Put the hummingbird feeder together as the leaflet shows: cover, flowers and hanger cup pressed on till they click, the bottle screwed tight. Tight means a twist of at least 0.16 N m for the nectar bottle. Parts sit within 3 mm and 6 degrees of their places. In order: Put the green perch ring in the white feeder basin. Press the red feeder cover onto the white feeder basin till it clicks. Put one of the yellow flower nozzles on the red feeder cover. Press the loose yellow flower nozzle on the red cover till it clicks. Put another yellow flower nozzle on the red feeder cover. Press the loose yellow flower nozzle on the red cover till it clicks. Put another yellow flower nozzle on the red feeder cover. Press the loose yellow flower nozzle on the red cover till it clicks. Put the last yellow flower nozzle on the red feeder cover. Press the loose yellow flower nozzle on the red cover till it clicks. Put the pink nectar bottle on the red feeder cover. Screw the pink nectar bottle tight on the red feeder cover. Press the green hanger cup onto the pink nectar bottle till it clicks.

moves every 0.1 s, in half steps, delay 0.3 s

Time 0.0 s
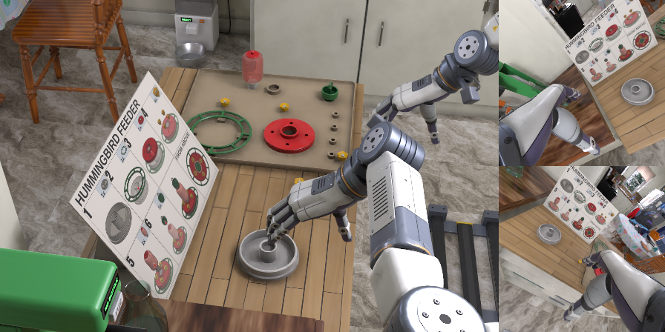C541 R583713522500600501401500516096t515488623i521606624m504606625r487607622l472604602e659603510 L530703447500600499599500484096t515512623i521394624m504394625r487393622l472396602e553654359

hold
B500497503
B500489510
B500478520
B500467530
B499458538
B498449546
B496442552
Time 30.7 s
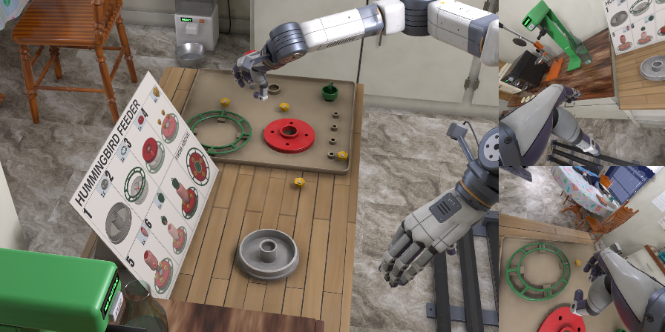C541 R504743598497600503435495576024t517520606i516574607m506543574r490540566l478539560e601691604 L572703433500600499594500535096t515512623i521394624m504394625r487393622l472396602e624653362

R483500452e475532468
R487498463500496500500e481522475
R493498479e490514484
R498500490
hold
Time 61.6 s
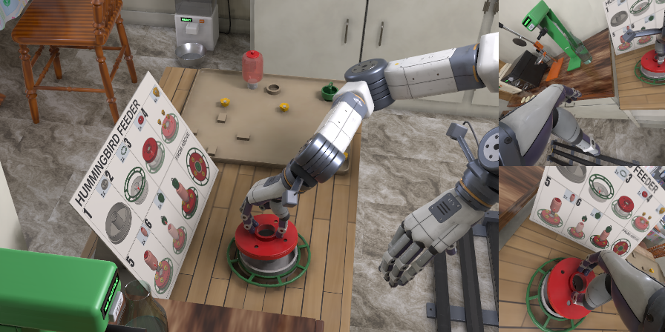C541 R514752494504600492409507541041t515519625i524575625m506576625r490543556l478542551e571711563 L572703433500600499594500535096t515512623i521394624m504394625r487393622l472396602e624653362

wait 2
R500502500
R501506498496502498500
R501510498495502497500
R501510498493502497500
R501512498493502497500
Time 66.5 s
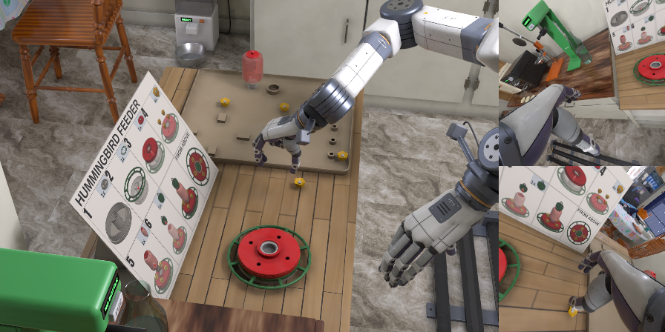C541 R521748541500600502409499542058t515510625i524583625m506583625r490540566l478539559e591692598 L572703432500600499594500535096t515512623i521394624m504394625r487393622l472396602e624653362

R509500615
R511502616
R512502614e544434510
R512500614e539444506
R512502614e530458503
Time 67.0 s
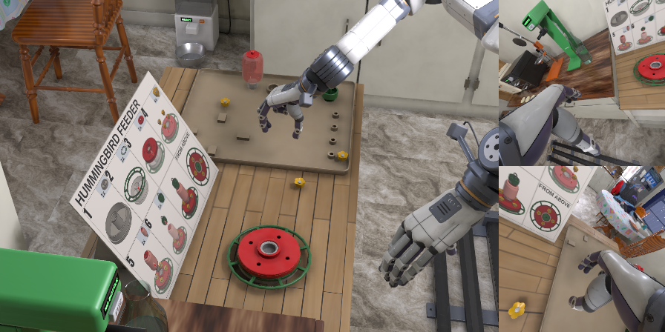C541 R524748574500600501409499542058t515510625i524583625m506583625r490540566l478539559e607669609 L572703432500600499594500535096t515512623i521394624m504394625r487393622l472396602e624653362

R512506614
R510512605
R509518593500498500500
R506524571
R504532546
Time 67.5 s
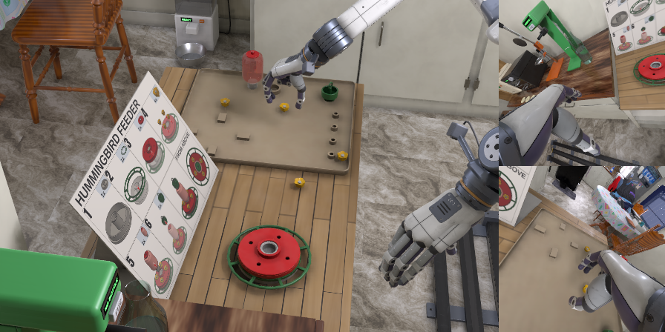C541 R527749604500600501409499542058t515510625i524583625m506583625r490540566l478539559e616655610 L572703432500600499594500535096t515512623i521394624m504394625r487393622l472396602e624653362

R502534523
R500528509
R500518500
R498508499
hold
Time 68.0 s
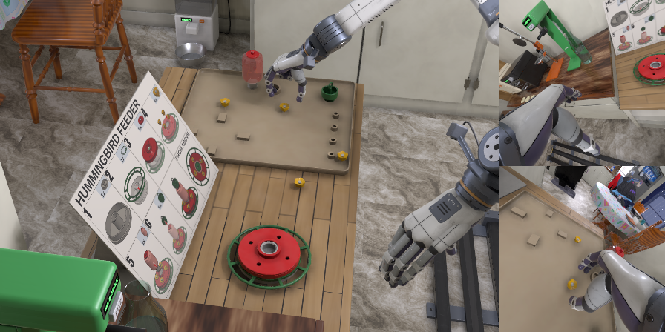C541 R528756618500600501409499541058t515510625i524583625m506583625r490540566l478539559e615656610 L572703432500600499594500535096t515512623i521394624m504394625r487393622l472396602e624653362

hold
R499516502t500502500i499497500m500497500
R496530503t500505500i499495500m500495500
R497532501i500495500m500495500
R497524501t500504500i500495500m500495500
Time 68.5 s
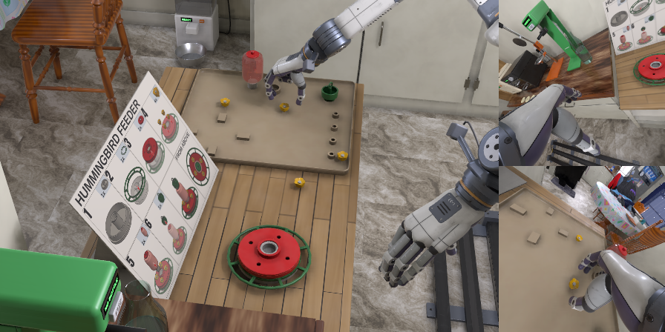C541 R528758618500600501409499541058t515510625i524583625m506583625r490540566l478539559e614657610 L572703432500600499594500535096t515512623i521394624m504394625r487393622l472396602e624653362

R500512500t500504500i500496500m500496500
Rt500501500i500499500m500499500
R500500500t500508499i500496500m500496499r500500499l501500499
Rt500502500i500498500m500498500r500500501l501500500
Rt500507499i500495499m500496499r500500499l500500499
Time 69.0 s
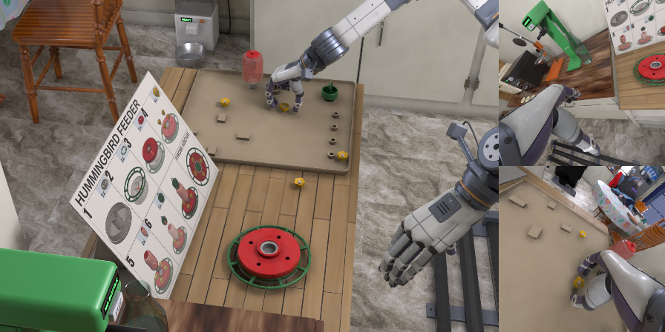C541 R528764618500600501409499541044t515517625i524576625m506576626r490540566l478539559e612662610 L572703432500600499594500535096t515512623i521394624m504394625r487393622l472396602e624653362

Rt500498500i500501500m500501500r500500501l500500501
Rt500504500i500496500m500495500
hold
Ri500495500
Rt500504500i500495500m500495500
Rt500504500i500496500
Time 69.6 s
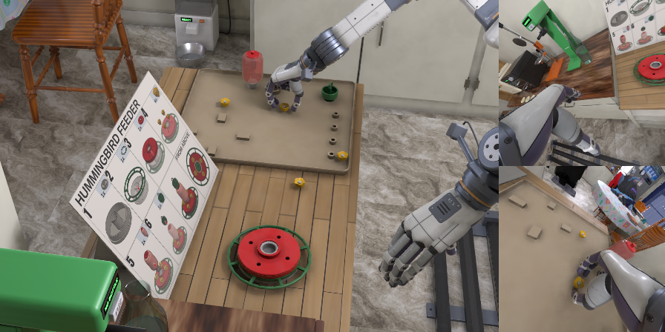C541 R528764618500600501409499541037t515521624i524573625m506573625r490540566l479539559e612662610 L572703432500600499594500535096t515512623i521394624m504394625r487393622l472396602e624653362

Rt500504500i500495500m500495500
Rt500504500i500495500m500495500
Rt500504500i500495500m500495500
Rt500499500i500495500m500501500
Rt500505499i500498499m500498499
